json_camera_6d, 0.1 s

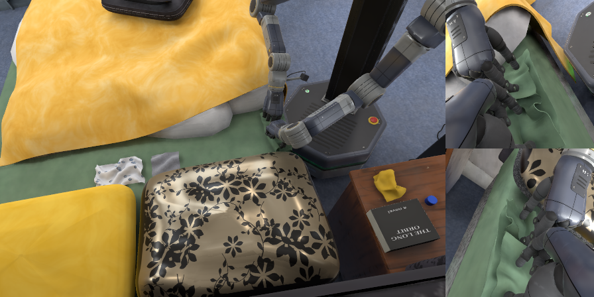R 213 -116 1190, 1 51 86, -11 86 -50, 24, tips 14 17 125, 15 68 125, 7 43 70, -10 41 63, -22 40 57. L 221 -34 1143, 1 51 86, 28 82 -49, 26, tips 15 -19 124, 15 -76 125, 6 -43 74, -10 -40 66, -22 -39 60. Camera 1013, -12 -49 -86
{"right": {"position": [0.213, -0.116, 1.190], "rotation": [0.994, 0.089, -0.066, -0.110, 0.858, -0.502], "gripper": 0.024, "thumb": [0.014, 0.017, 0.125], "index": [0.015, 0.068, 0.125], "middle": [0.007, 0.043, 0.070], "ring": [-0.010, 0.041, 0.063], "little": [-0.022, 0.040, 0.057]}, "left": {"position": [0.221, -0.034, 1.143], "rotation": [0.960, -0.245, 0.133, 0.278, 0.824, -0.493], "gripper": 0.026, "thumb": [0.015, -0.019, 0.124], "index": [0.015, -0.076, 0.125], "middle": [0.006, -0.043, 0.074], "ring": [-0.010, -0.040, 0.066], "little": [-0.022, -0.039, 0.060]}}

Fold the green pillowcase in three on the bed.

{"right": {"position": [0.213, -0.114, 1.191], "rotation": [0.994, 0.090, -0.067, -0.112, 0.855, -0.506], "gripper": 0.022, "thumb": [0.015, 0.020, 0.125], "index": [0.015, 0.069, 0.125], "middle": [0.007, 0.043, 0.073], "ring": [-0.010, 0.041, 0.064], "little": [-0.021, 0.040, 0.057]}, "left": {"position": [0.222, -0.034, 1.146], "rotation": [0.961, -0.246, 0.130, 0.278, 0.826, -0.490], "gripper": 0.025, "thumb": [0.016, -0.020, 0.124], "index": [0.015, -0.077, 0.125], "middle": [0.006, -0.044, 0.074], "ring": [-0.010, -0.040, 0.067], "little": [-0.021, -0.040, 0.060]}}
